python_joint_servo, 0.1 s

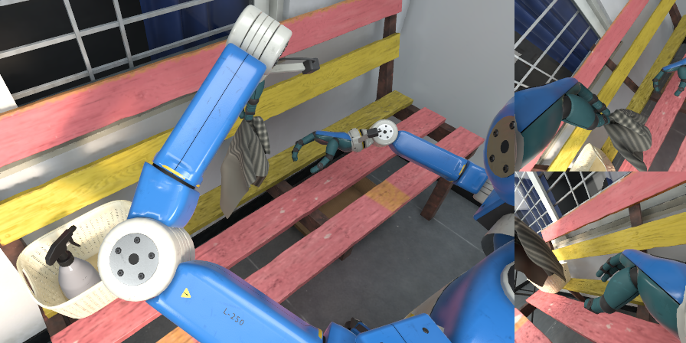R joints 16 52 -14 104 103 -41 21, 570 -167 189, -5 90 -43, 99 11 10, 49, tips 15 15 125, 21 79 125, 4 79 125. L joints 90 45 -40 96 74 -98 44, 569 32 444, 0 -1 -100, -93 37 0, 0, tips 14 -39 125, 22 -50 126, 4 -49 124. Torso joints 299. Base. Camera 113 395 866, 53 -46 -71, -64 -77 2
right.servo_j([0.288, 0.915, -0.242, 1.808, 1.797, -0.722, 0.370])
right.gripper.move(0.049)
right.move_thumb(0.015, 0.015, 0.125)
right.move_index(0.021, 0.079, 0.125)
right.move_middle(0.004, 0.079, 0.125)
left.servo_j([1.567, 0.779, -0.698, 1.681, 1.286, -1.707, 0.764])
left.gripper.move(0.000)
left.move_thumb(0.014, -0.039, 0.125)
left.move_index(0.022, -0.050, 0.126)
left.move_middle(0.004, -0.049, 0.124)
torso.move(0.299)
base.move(0.000, 0.000, 0.000)

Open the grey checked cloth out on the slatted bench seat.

right.servo_j([0.276, 0.881, -0.249, 1.811, 1.788, -0.645, 0.501])
right.move_thumb(0.015, 0.014, 0.125)
left.servo_j([1.609, 0.758, -0.719, 1.669, 1.261, -1.756, 0.864])
left.move_thumb(0.016, -0.051, 0.121)
left.move_index(0.021, -0.042, 0.122)
left.move_middle(0.004, -0.048, 0.124)
